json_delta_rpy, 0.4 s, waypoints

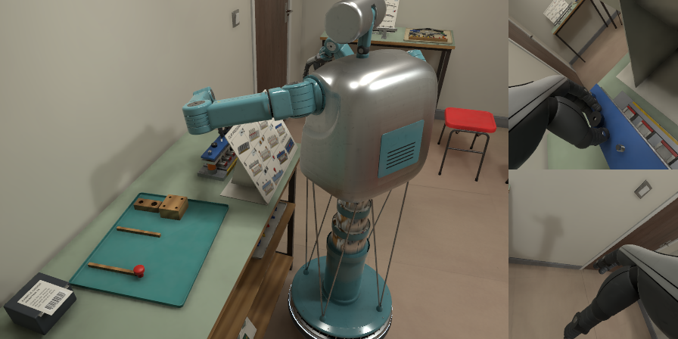R 515 -181 242, 0 0 -100, 100 0 0, 96, tips 15 -12 123, 21 106 124, 4 106 125. L 507 282 119, -1 1 -100, -57 82 2, 29, tips 16 -25 124, 24 -69 126, 6 -68 125. Base. Camera -796 865 898, 72 -40 -57, -50 -86 -3

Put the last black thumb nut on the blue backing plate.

{"right": {"position": {"x": 0.3, "y": 0.2, "z": 0.1}}, "left": {"position": {"x": 0.2, "y": -2.0, "z": 0.9}, "rotation": {"roll": -0.9, "pitch": -0.6, "yaw": 19.6}, "grip": 0.31, "thumb": {"thumb_x": -1.0, "thumb_y": 0.1, "thumb_z": 0.0}, "index": {"index_x": 0.0, "index_y": -0.4, "index_z": 0.1}, "middle": {"middle_x": 0.0, "middle_y": -0.7, "middle_z": 0.0}}}
